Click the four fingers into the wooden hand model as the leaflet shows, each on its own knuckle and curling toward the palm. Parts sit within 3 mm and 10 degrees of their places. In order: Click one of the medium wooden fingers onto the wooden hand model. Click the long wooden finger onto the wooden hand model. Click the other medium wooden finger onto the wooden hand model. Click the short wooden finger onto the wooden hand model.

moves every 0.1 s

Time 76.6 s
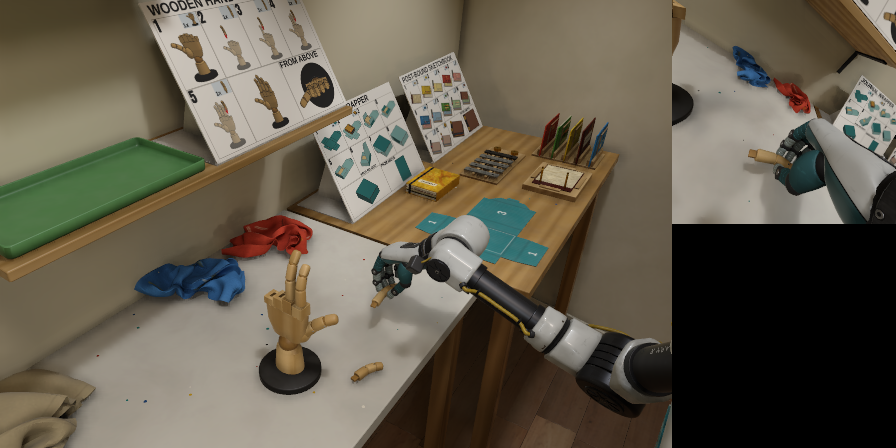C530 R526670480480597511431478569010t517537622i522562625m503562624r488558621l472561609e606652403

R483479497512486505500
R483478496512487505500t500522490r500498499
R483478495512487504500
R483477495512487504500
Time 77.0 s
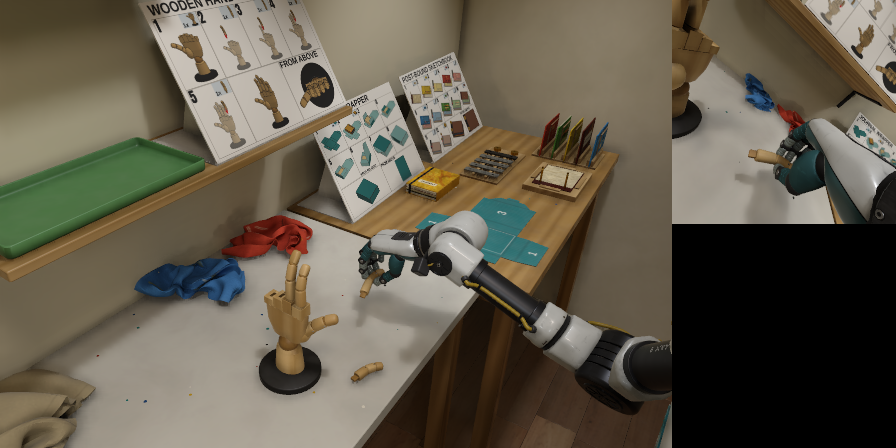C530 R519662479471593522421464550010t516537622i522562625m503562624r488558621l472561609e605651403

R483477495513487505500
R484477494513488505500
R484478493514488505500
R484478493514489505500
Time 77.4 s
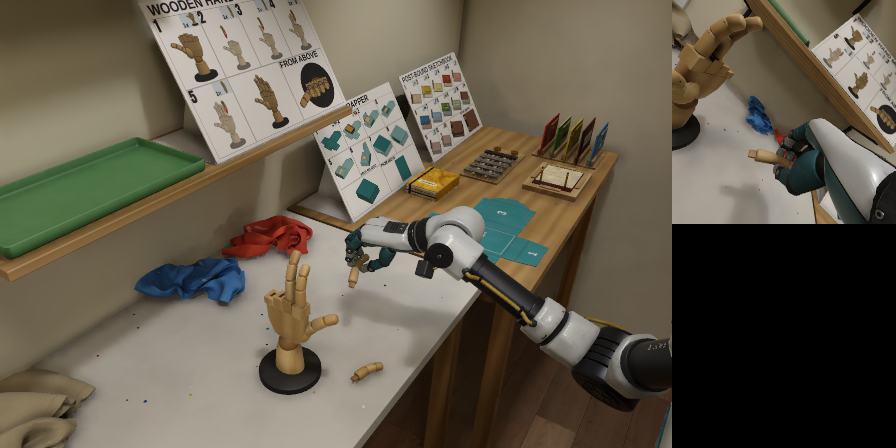C530 R511654478461586532417452529010t516537622i522562625m503562624r488558621l472561609e604650404

R483478493514489506500
R483477493514489506500
R483477492514490506500
R483477492515490506500
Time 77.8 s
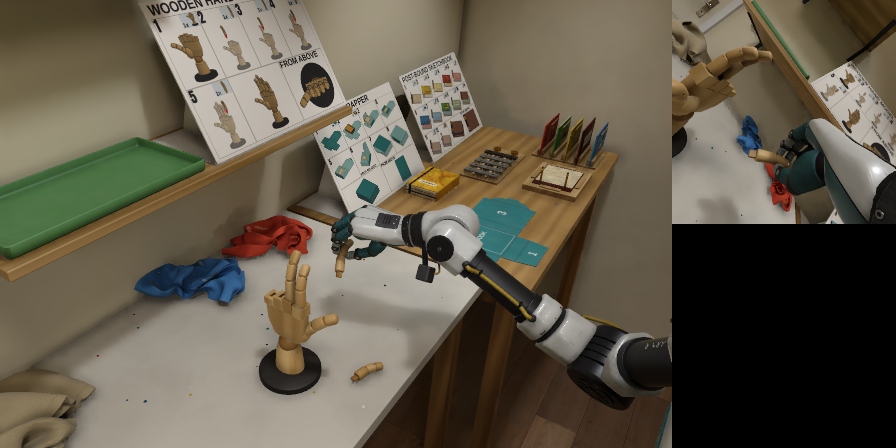C530 R504645476450576542419442506010t516537622i522562625m503562624r488558621l472561609e603650405

R483477491515491506500
R483477491515491506500
R483477489515492506500
R483476488515492506500
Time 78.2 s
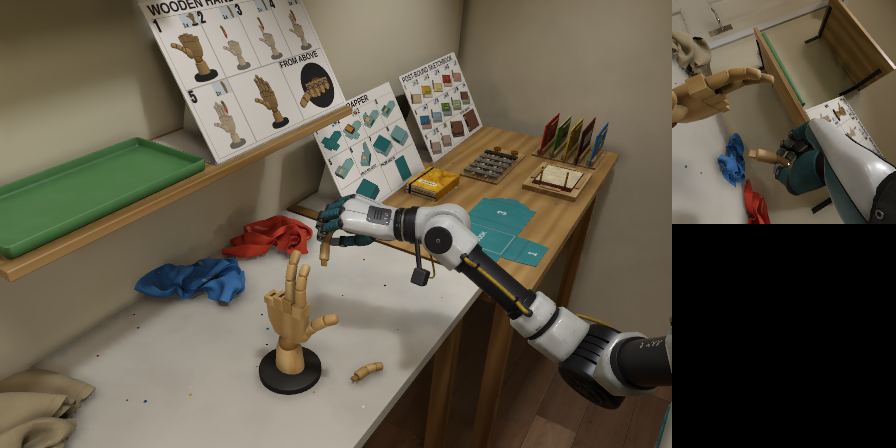C530 R497636473439562549424437484010t516537622i522562625m503562624r488558621l472561609e599650405

R483476487516492507500
R483476487516493507500
R483476486516494507500
R483476484516494507500t499522491i498483494m501493497r500499500
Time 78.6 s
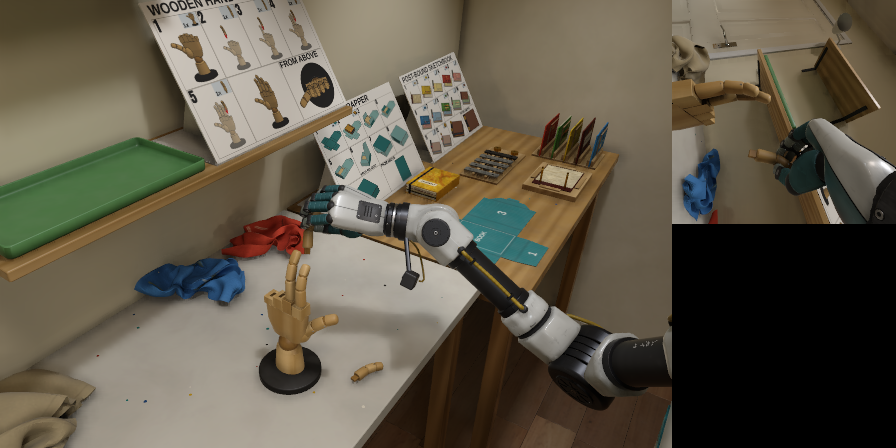C530 R490626469429544555432437463010t516537622i522562625m503562624r488558621l472561609e595650404

R484477480516493508500
R485478477516493508500
R486480473515493507500
R487484468513492507500
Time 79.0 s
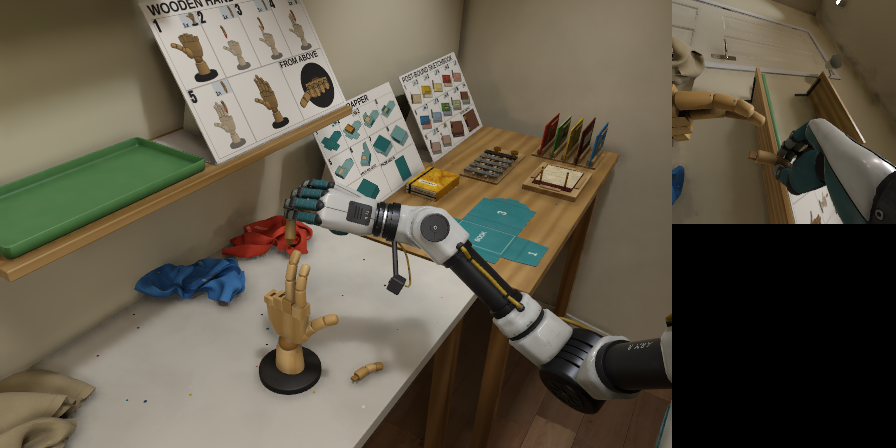C530 R484619462421527556441440446010t515537623i519562625m504562624r488559622l472561609e592651403

R489488467511492506500t501521491i501485494m501493498r500498499
R493494472507494504500
R496496481504496503500
R498498490
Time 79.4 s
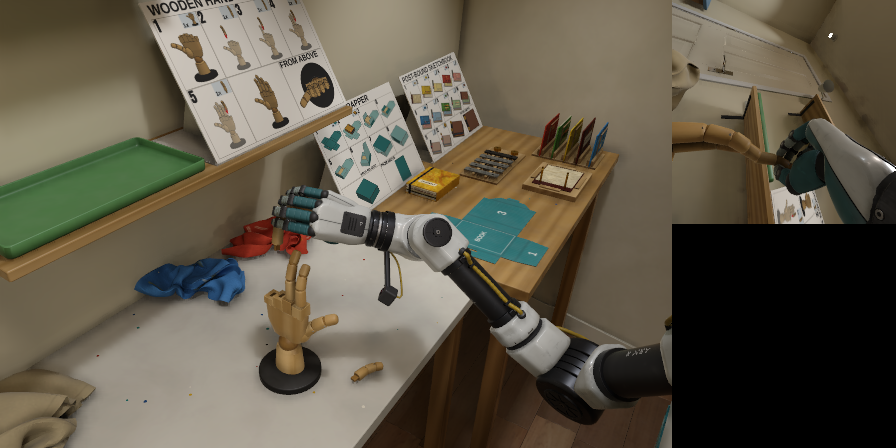C530 R479615450415513551452444433010t515537623i521561625m505562625r487559621l472561609e591653400

R500498496501499500500t500520492m500494498
R500498498i499486495
hold
R500499498500499500500t501520492m500494497
